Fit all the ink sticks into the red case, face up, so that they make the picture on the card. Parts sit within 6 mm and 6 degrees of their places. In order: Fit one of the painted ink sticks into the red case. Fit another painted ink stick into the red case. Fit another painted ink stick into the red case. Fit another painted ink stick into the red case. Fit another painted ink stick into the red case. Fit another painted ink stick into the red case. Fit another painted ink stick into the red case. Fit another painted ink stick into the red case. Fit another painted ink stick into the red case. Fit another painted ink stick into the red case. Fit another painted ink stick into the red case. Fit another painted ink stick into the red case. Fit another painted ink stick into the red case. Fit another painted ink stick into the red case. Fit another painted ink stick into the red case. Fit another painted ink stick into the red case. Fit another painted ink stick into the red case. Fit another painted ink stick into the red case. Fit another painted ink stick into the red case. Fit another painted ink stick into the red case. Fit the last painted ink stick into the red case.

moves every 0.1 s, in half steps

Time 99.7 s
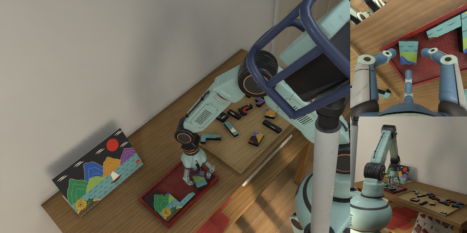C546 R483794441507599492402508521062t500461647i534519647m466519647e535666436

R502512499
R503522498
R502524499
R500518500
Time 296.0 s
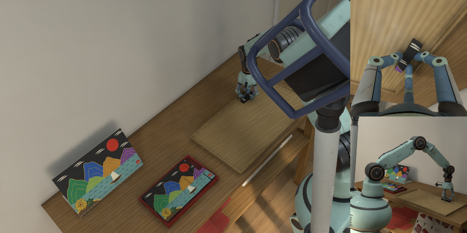C546 R547801555499600500433500575027t500477647i518511646m483511646e568684489

R494462492
R484444477500504500500
R466446451500516500500
R444468420500534500500
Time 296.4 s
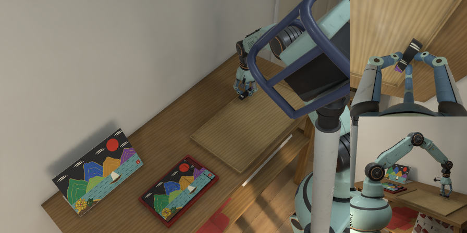C546 R544791549499600501438499578027t500477647i518511646m483511646e568676483

R430490403499546498500
R427500402497550500500
R426502405498552501500
R428500404498554501500
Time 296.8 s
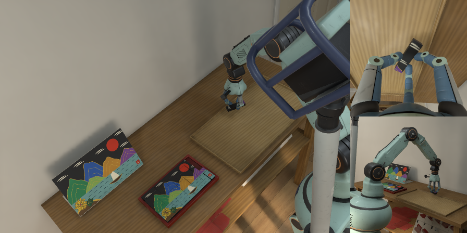C546 R528790528500600501470499595027t500477647i518511646m483511646e561668472

R427498402498556501500
R424498402500554500500
R425498399500554500500
R423496400498554501500
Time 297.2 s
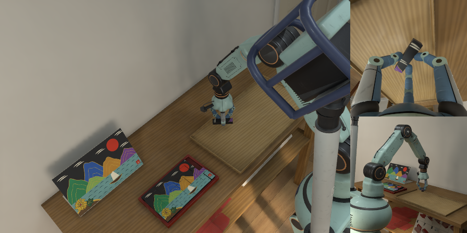C546 R514790509500600501505499600027t500477647i518511646m483511646e553664462

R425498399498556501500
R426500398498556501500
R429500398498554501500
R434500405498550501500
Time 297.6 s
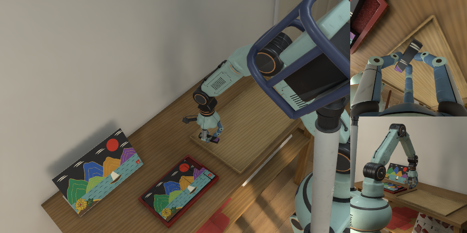C546 R496789484501600501550499587027t500477647i518511646m483511646e546663452

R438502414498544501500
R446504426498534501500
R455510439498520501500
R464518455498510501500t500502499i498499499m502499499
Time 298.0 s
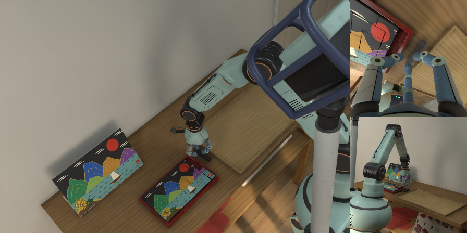C546 R484790467501600501570499572022t500480646i517509646m484508646e540665445

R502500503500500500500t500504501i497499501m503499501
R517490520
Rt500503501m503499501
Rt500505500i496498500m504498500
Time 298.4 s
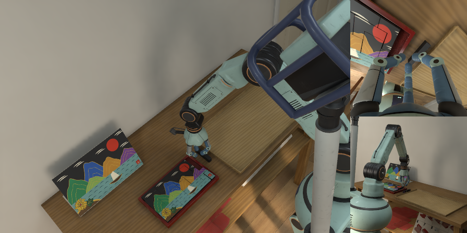C546 R484790467500600501570499571017t500484647i515508647m486507647e540665445

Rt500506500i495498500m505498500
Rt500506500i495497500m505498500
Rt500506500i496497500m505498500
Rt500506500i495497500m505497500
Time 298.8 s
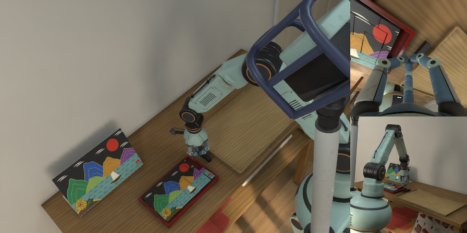C546 R484790467501600501570499572005t500491647i510506647m491505647e540665445

R501500502500496500500t500493500i505503500m494503500
R506500508500478500500t500483499i516510500m482510500
R512502514500458500500t500471500i527516500m472516500
R512502514500434500500t500462500i533519500m466519500
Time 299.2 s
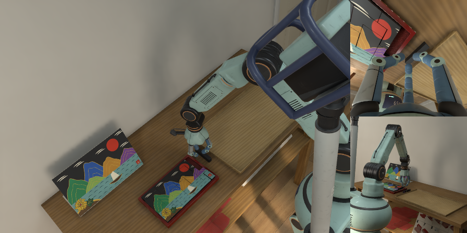C546 R486790469500600501557499582032t500477647i521512647m479512647e540665445

R511500512500414497500t500461500i535520499m465520499
R510500510500406497500t500470499i525514499
R511502509500408497500m485509499
R511502509500406497500
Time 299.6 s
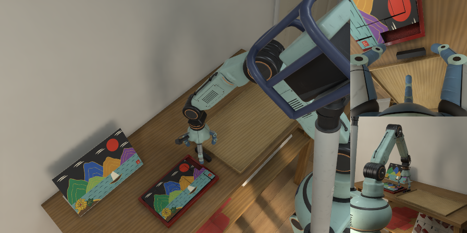C546 R488791471501600502493498600109t500437647i554531647m446531647e541664446

R510502510500406497500
R510502510499406496500i501501500
R511502512499406496500
R509502513499406496500
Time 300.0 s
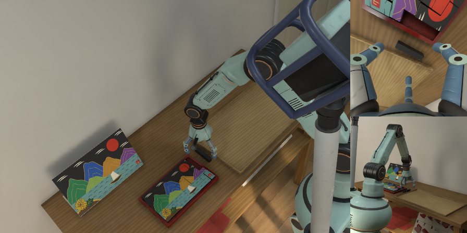C546 R490791473502600503436499577113t500435647i556532647m444532647e542664447

R509502513499406496500
R508502511497406495500
R510502510497406495500
R510504510499406496500
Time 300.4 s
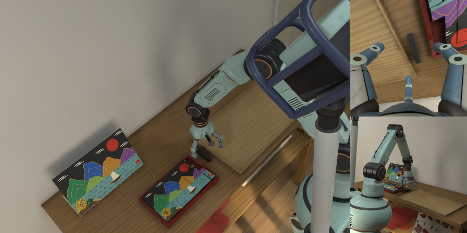C546 R492791476503600503400503507114t500435647i556532647m444532647e542664448

R510506510499406496500
R511508512497406495500
R511510512497416495500
R506512508499446496500
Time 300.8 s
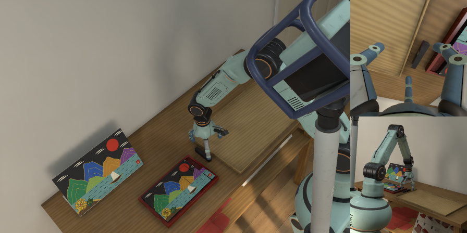C546 R494793479504600504419506442114t500435647i556532647m444532647e542665450

R502512503500478497500
hold
R501502502
hold
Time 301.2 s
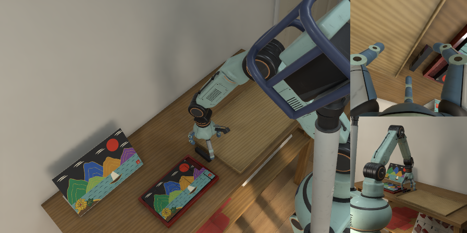C546 R495795479505600504425507434114t500435647i556532647m444532647e542666450

hold
R500514497500502500500
R500526497
R500530497500502500500
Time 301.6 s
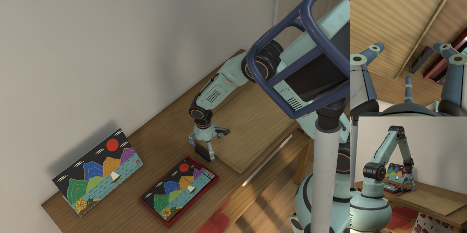C546 R495797479505600504424507435114t500435647i556532647m444532647e540668451

R499526498
R499520498
R500512500
hold
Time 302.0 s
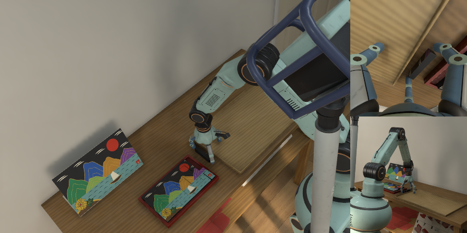C546 R495802479505600504424507436114t500435647i556532647m444532647e538670452

R500502500
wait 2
Rt500507500i495497500m505497500
Rt500513500i490494500m510494500
Ri490494500m510494500
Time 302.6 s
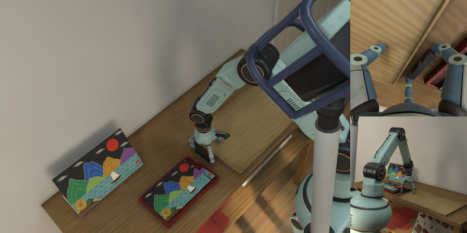C546 R495802479505600504424507436104t500441647i552530647m448530647e538670452

Ri496497500m504498500
Rt500494500
Rt500494500i495498500m505498500
hold
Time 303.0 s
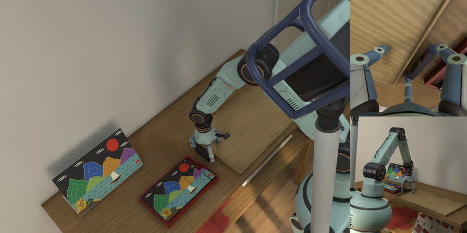C546 R495802479505600504424507436099t500443647i550528647m450528647e538670452

hold
hold
R498494501
R498488501
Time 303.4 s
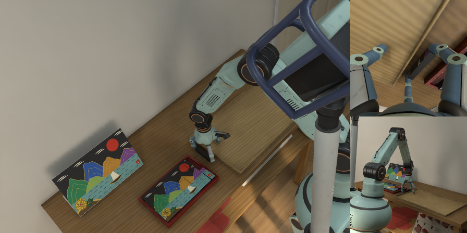C546 R495802479505600504424507436099t500442647i550527646m450527647e538670452

R498478501503500498500
R500468500505500494500
R504466502511500485500
R509470506519500475500
